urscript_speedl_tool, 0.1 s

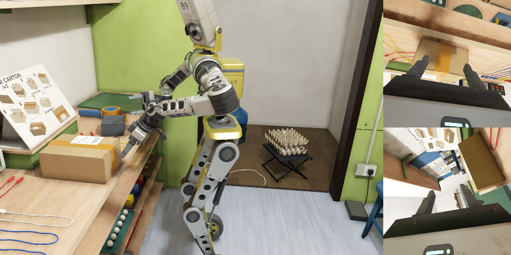R -275 476 1414, -74 -7 -67, 11 97 -22, 60. L -247 559 1125, -60 80 6, -10 0 -99, 84. Base. Camera 675, 1 38 92, 100 -1 0

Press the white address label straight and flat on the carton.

speedl(in_tool([0.000, 0.000, 0.000, 0.00, 0.00, 0.00]), a=5) # right
rq_move(115) # right
speedl(in_tool([-0.015, 0.151, -0.130, -0.22, 0.20, -0.35]), a=5) # left
rq_move(60) # left
set_base([0.000, 0.000, 0.00])
